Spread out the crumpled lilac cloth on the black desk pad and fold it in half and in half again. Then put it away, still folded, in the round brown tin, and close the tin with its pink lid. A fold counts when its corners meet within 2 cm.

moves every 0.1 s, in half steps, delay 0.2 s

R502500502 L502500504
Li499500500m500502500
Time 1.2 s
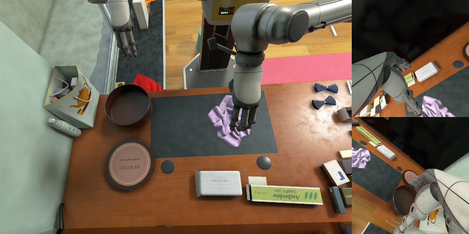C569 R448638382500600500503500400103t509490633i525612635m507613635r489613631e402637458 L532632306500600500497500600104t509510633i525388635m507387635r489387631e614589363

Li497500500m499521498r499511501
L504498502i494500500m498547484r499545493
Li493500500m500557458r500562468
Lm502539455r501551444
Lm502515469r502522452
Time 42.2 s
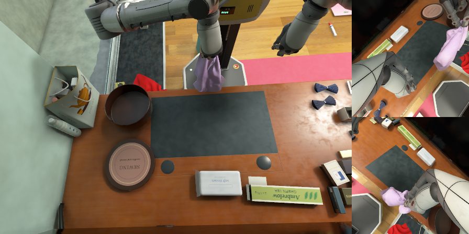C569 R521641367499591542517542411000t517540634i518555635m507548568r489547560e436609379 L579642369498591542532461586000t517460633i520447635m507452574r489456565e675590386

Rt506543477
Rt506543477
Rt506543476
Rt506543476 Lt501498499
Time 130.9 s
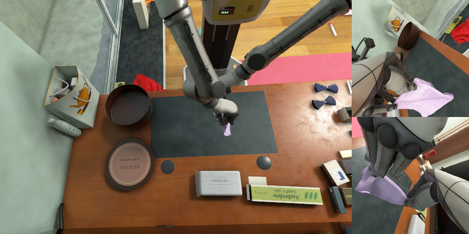C569 R536684312505593463600496505000t517542635i518557636m507548568r489547560e484569373 L533685339498593462600503502000t517460636i518444636m507451567r489453560e614574371

Rt506545475 Lt503474490
Rt506545475 Lt503474490
Rt506545475 Lt503474490
Rt506545475 Lt503474490
Rt506545475 Lt503474490
Rt506545475 Lt503474490
Rt506545475 Lt503474490
Rt506545475 Lt503474490
Rt506545475 Lt503474490
Rt506545475 Lt503474490
Rt506545475 Lt503474490
Rt506545475 Lt503474490
Rt506545475 Lt503474490
Rt506545475 Lt503474490
Rt506545475 Lt503474490
Rt506545475 Lt503474490
Rt506545475 Lt503474490
Rt506545475 Lt503474490
Rt506545475 Lt503474490
Rt506545475 Lt503474490
Rt506545475 Lt503474490
Rt506545475 Lt503474490
Rt506545475 Lt503474490
Rt506545475 Lt503474490
Rt506545475 Lt503474490
R500500500t506545475 L500504502t503474490
R496504496t506545475 L498506496t503474490
R492506488t506545475 L494510488t503474490
R488508478t506545475 L490514482t503474490
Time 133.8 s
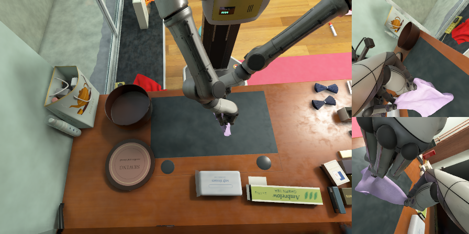C569 R535684312505593463600496505000t517542635i518557636m507548568r489547560e484569372 L533686339498593463600503502000t517460636i518444636m507451567r489453560e614574371

R486510472498500500500t506545475 L486514476t503474490
R484508468t506545475 L482512470498500500500t503474490
R480506466496500500500t506545475 L480508468496500500500t503474490
R478504466494500500500t506545475 L478506468496500500500t503474490
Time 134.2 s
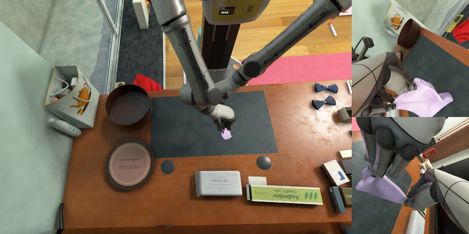C569 R532687307505592462600496505000t517542635i518557636m507548568r489547560e484572370 L530688333498593463600502502000t517460636i518444636m507451567r489453560e607574371

R474502470t506545475 L474502470496500500500t503474490
R468502476496500502500t506545475 L470500476494500500500t503474490
R468502484496500502500t506545475 L468498484t504471489i505526488
R470502490496500500500t506545475 L468498492496500502500t503473490i504524489
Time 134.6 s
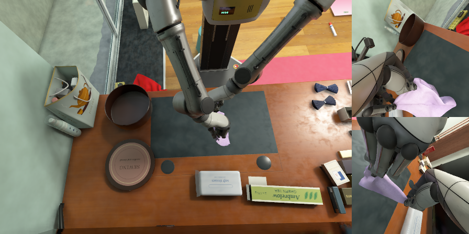C569 R526688299505591460600496505000t517542635i518557636m507548568r489547560e482576368 L524689326499592460600502502000t517460636i518444636m507451567r489453560e594574374

R474502496t506545475 L474498498t503474490i504523490
R482502498498502500500t506545475 L484498500498500500500t503474490
R492500500t506545475 L494498500498500500500t503475490
R498498502t506545475 Lt503474490
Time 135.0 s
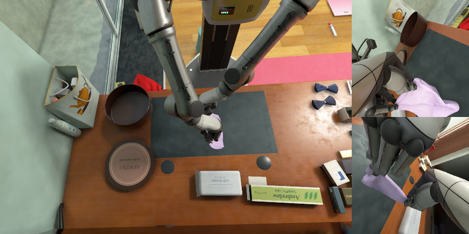C569 R519688297505591458600497505000t517542635i518557636m507548568r489547560e477578368 L517689324499591458600502502000t517460636i518444636m507451567r489453560e585576376

Rt506545475 Lt503474490
Rt506545475 L502500504t503474490
Rt506545475 Lt503474490
Rt506545475 Lt503474490
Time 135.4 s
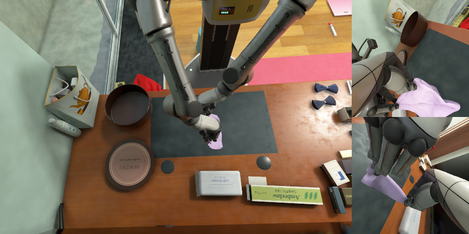C569 R519688297505590458600497504000t517542635i518557636m507548568r489547560e477578369 L516689323498591458600503502000t517460636i518444636m507451567r489453560e585576376

Rt506545475 Lt503474490
Rt506545475 Lt503474490
Rt506545475 Lt503474490
R502498504t506545475 Lt503474490
Rt506545475 Lt503474490
R502498502t506545475 Lt503474490
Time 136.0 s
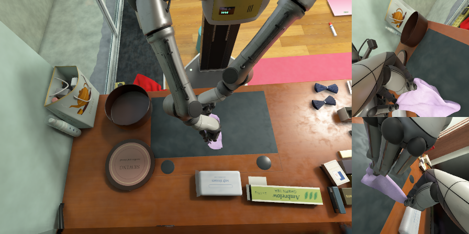C569 R519688297505590458600497504000t517542635i518557636m507548568r489547560e477578369 L516689323498591458600503502000t517460636i518444636m507451567r489453560e585576376

Rt506545475 Lt503474490
Rt506545475 Lt503474490
Rt506545475 Lt503474490
Rt506545475 Lt503474490
Rt506545475 Lt503474490
Rt506545475 Lt503474490
Rt506545475 Lt503474490
Rt506545475 Lt503474490
Rt506545475 Lt503474490
Rt506545475 Lt503474490
Rt506545475 Lt503474490
Rt506545475 Lt503474490
Rt506545475 Lt503474490
Rt506545475 Lt503474490
Rt506545475 Lt503474490
Rt506545475 Lt503474490
Rt506545475 Lt503474490
Rt506545475 Lt503474490
Rt506545475 Lt503474490
Rt506545475 Lt503474490
Rt506545475 Lt503474490
Rt506545475 Lt503474490
Rt506545475 Lt503474490
Rt506545475 Lt503474490
Rt506545475 Lt503474490
Rt506545475 Lt503474490
R504496504t506545475 L504498504t503474490
R506488506t506545475 L506492506t503474490
R510476508502500500500t506545475 L512482510t503474490
R516464514t506545475 L516472514502500500500t503474490
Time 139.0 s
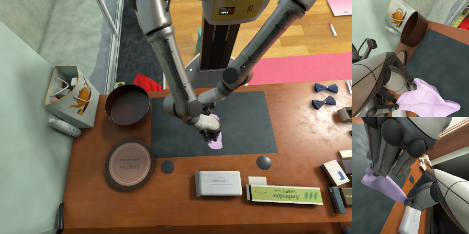C569 R519688297505590458600497504000t517542635i518558636m507548568r489547560e477578369 L516689323498591458600502502000t517460636i518444636m507451567r489453560e585576376

R522456520502500500500t506545475 L522466520t503474490
R528452526502500500500t506545475e504470520 L528466526502500500500t503474490
R536454532t506545475e506468522 L536470532504500500500t503474490e518470518
R540456538502500500500t506545475e512466524 L542474536t504470488i505527487e530472512
